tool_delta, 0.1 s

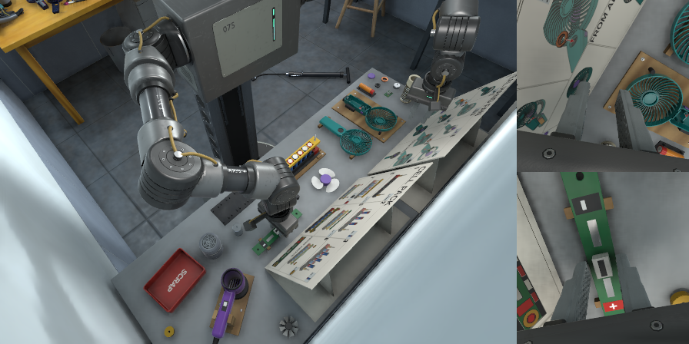R 2 896 352, -1 100 0, -68 0 73, 28. L 444 782 661, 0 100 0, -86 0 51, 28. Base. Camera 924, -5 85 52, 100 6 0

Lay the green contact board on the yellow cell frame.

R500500502500500500500 L500500500 B500500500
